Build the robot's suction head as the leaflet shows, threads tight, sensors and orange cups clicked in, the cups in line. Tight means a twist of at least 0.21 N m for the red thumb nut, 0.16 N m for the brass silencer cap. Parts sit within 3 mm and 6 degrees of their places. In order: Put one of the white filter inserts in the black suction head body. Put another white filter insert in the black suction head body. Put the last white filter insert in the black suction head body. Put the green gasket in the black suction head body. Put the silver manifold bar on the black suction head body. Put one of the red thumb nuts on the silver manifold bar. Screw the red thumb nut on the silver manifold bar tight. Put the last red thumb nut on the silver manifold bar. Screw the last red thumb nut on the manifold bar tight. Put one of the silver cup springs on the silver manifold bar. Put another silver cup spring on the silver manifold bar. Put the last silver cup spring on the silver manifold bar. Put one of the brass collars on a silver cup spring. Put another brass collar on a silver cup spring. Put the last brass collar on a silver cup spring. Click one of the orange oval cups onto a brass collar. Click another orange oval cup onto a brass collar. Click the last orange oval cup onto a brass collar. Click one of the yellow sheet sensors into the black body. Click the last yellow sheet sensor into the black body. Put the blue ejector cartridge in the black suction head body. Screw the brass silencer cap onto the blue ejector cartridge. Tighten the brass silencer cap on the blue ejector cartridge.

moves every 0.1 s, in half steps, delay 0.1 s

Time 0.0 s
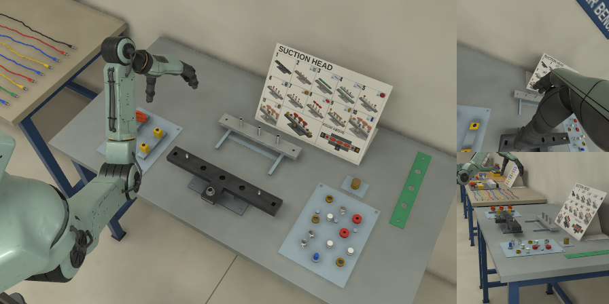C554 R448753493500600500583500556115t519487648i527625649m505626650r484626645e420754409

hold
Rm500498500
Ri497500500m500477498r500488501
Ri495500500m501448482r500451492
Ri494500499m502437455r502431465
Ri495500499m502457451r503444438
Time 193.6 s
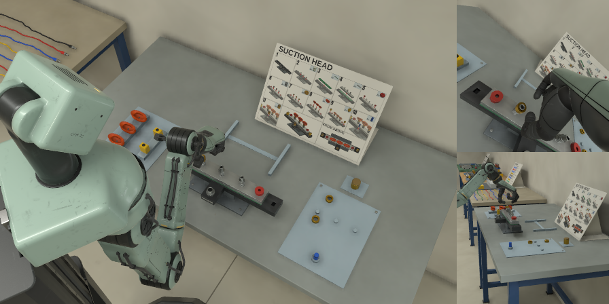C554 R477796459500600500551500586022t522527629i523584630m508552582r487549573e447788362

R604492476500494500500m500500505r500500505
R604498476500492500500m500500504
R604504476500492498500r500500502
R606506476500494498500
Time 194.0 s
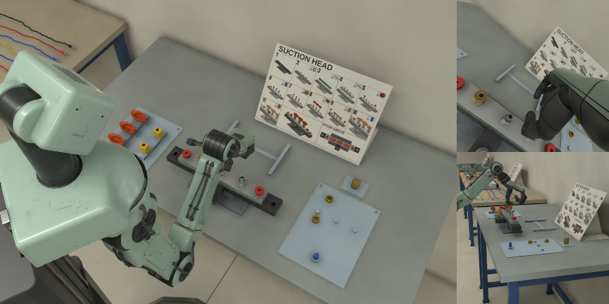C554 R500795454499600500546500589020t522529629i523584630m508552589r487548579e453788365

R604510474500494500500
R604512474500494498500
R604516476500494498500
R604518476500494498500
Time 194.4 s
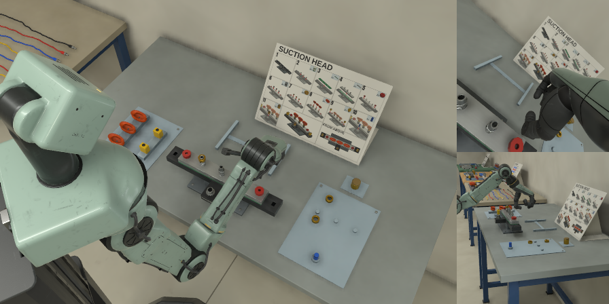C554 R524798449499600500541500591020t522529629i523584630m508552589r487548580e462786368

R602520475500494498500
R602524475500494498500
R602528475500494498500
R598532477498494498500
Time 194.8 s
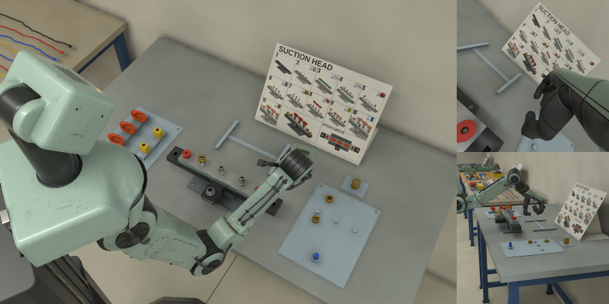C554 R547803444499600500536500593020t522529629i523584630m508552589r487548580e474783370

R596536479500494498500
R588542479500494498500
R577546480500494498500
R560544486500496498500
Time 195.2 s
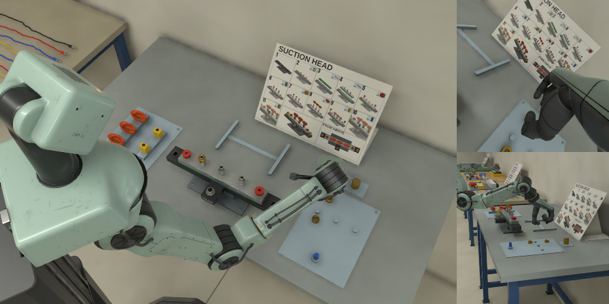C554 R567811439499600500531500595020t522529629i523584630m508552589r487548580e487777372

R546540490500498498500
R529532494500498498500
R519524496
R508514499
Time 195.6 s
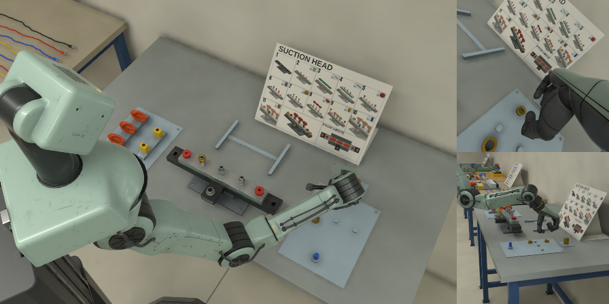C554 R577819437499600500529500596020t522529629i523584630m508552589r487548580e495773372

hold
hold
hold
R492518501
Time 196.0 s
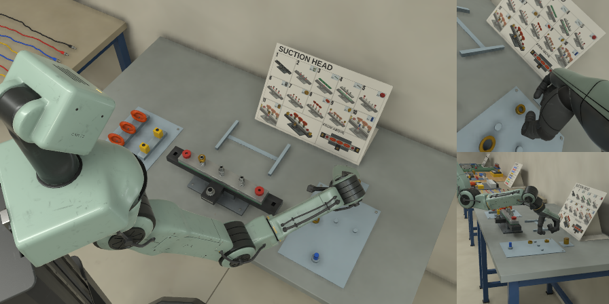C554 R578821437500600500529500596020t522529629i523584630m508552589r487548580e495773372

R485536504
R485542504
R492538501
R498530500
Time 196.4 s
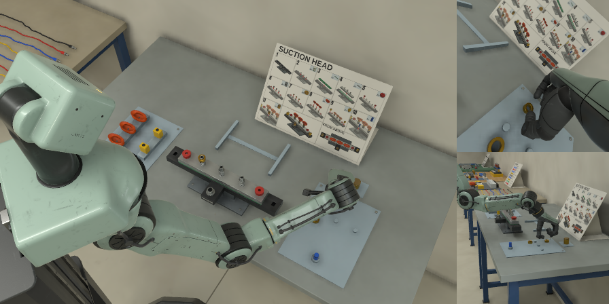C554 R575829437500600500529500596020t522529629i523584630m508552589r487548580e493775372

R500524500t500501500i500499500
R500514500t500505500i501495500
hold
R500500500i500495500
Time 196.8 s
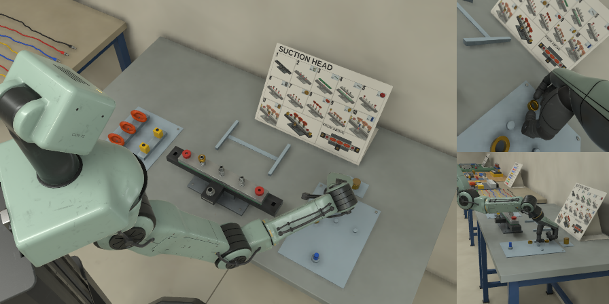C554 R575832437500600500529500596014t522533629i523580630m508552589r487548580e493775371

R500500500i500495500
Rt500501500i500495500
Rt500502500i501495500
Rt500499500i500499500
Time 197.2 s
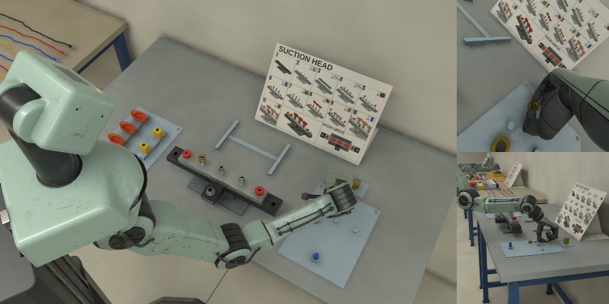C554 R575832437500600500529500596011t522534629i524575631m508552589r487548580e493775371

Rt500502499i500498499m500500499r500500499
Rt501504498i501496498m500500496r500500496
Rt501506497i501495497
R500496500m500500496r500500496
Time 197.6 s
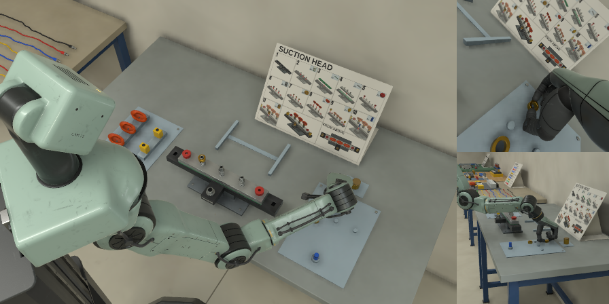C554 R575832437500600500529500596009t523535628i524575630m508552587r487549577e492775371

R500478500t500506498i501493498m500500496r500500497
R498454500m500500496r500500497
R488432502500502500500m500500496r500501497
R471420504500504500500m500500496r500501497
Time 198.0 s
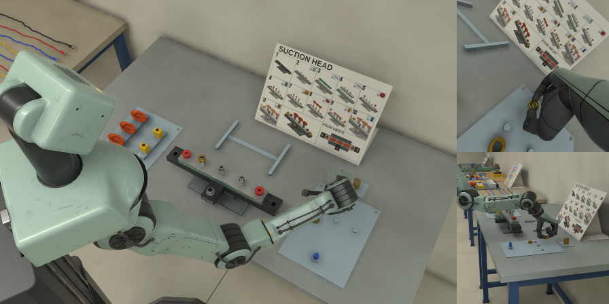C554 R575825437500600500530500595008t523536628i524574631m508552582r487549573e492775371

R446424509500506502500
R426432512500508502500m500501497r500501497
R411444514498508502500
R405454518498508502500
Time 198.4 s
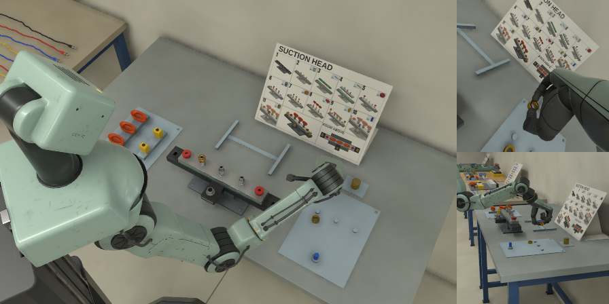C554 R562809439501600501535499594009t523536628i524574631m508553577r487550569e485779371

R401462517500508502500i501493497m500501499r500501499
R397468516500508502500
R395474516500508502500
R397478518500506502500
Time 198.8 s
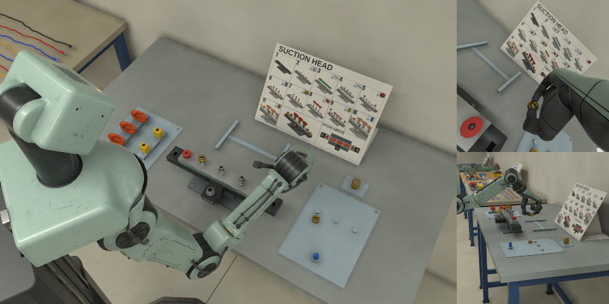C554 R540801442501600500541499591009t523536628i524574631m508554576r487551568e472784369

R395482518500506502500
R395484518500508502500
R395488518498508502500
R397490516500508502500
